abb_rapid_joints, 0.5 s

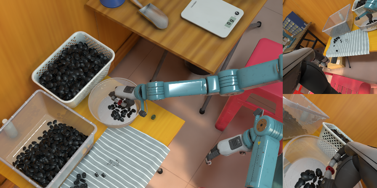R joints 63 18 -10 56 -10 -52 46, 786 -412 74, 26 -7 -96, 76 -60 24, 4, tips 18 33 106, 18 60 108, 7 44 65. L joints 107 5 -79 122 54 -115 104, 471 -33 276, 0 0 -100, -100 0 0, 96, tips 15 12 123, 21 -106 124, 4 -106 125. Torso joints 64. Camera 806 519 1743, -6 -50 -87, -98 18 -3
T_ROB_R: MoveAbsJ [63.4,17.8,-9.7,56.2,-9.8,-51.8,46.4], vmax, fine, tool0;
T_ROB_R: g_MoveTo 3.9;
T_ROB_R: Set_thumb [17.6,32.8,106.2];
T_ROB_R: Set_index [18.1,59.9,107.6];
T_ROB_R: Set_middle [6.5,43.5,65.0];
T_ROB_L: MoveAbsJ [107.5,4.9,-79.1,121.8,54.0,-115.3,104.5], vmax, fine, tool0;
T_ROB_L: g_MoveTo 96.0;
T_ROB_L: Set_thumb [15.2,12.0,123.1];
T_ROB_L: Set_index [21.2,-105.7,124.2];
T_ROB_L: Set_middle [4.1,-106.2,125.3];
Set_torso [64.4];

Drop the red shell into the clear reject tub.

T_ROB_R: MoveAbsJ [68.2,15.8,-10.5,39.3,-14.1,-39.7,50.6], vmax, fine, tool0;
T_ROB_R: g_MoveTo 0.0;
T_ROB_R: Set_thumb [18.0,34.7,104.8];
T_ROB_R: Set_index [18.8,56.7,105.9];
T_ROB_R: Set_middle [6.5,43.5,64.9];
